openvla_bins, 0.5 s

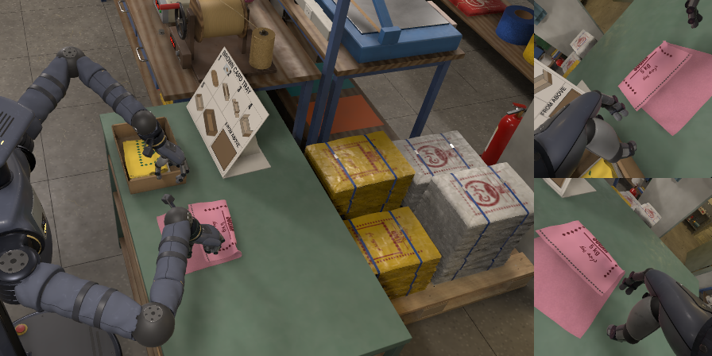R -194 214 1614, -22 71 67, 83 -24 51, 64, tips 15 7 124, 24 87 125, 6 87 126, -10 40 66, -21 39 60. L -317 -3 1769, -27 71 65, -95 -12 -27, 45, tips 15 -17 124, 24 -77 125, 7 -77 125, -10 -41 66, -22 -39 59. Base. Camera 2270, 11 -69 -72

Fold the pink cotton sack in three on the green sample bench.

148 131 196 132 165 132 181 128 128 128 128 128 128 128 128 128 128 128 128 128 128 128 128 128 128 128 128 128 119 128 128 128 128 128 128 128 128 128 128 128 128 128 128 128 128 128 128
